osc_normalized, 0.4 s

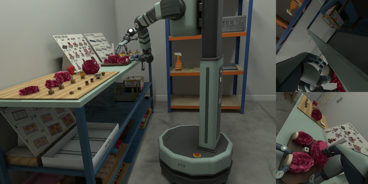R 639 -83 863, 5 10 -99, 33 94 11, 81, tips 13 -11 103, 18 89 104, 3 90 105, -11 90 102. L 564 -94 817, 96 29 2, -29 96 0, 27, tips 13 -19 105, 20 -59 105, 5 -58 106, -8 -36 49. Base. Camera -397 1315 1026, 52 -80 -28, -85 -53 -7

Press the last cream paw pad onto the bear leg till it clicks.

[0.000, 0.000, 0.000, 0.000, 0.000, 0.000, -0.79, 0.000, 0.000, 0.000, 0.000, 0.000, 0.000, 0.000, 0.000, 0.000, 0.000, 0.000, 0.000, 0.000, 0.000, 0.000, 0.000, 0.000, 0.000, 0.26, -0.004, 0.043, 0.006, 0.000, -0.021, 0.001, 0.000, -0.033, 0.008, 0.000, 0.000, 0.000, 0.000, 0.000, 0.000]
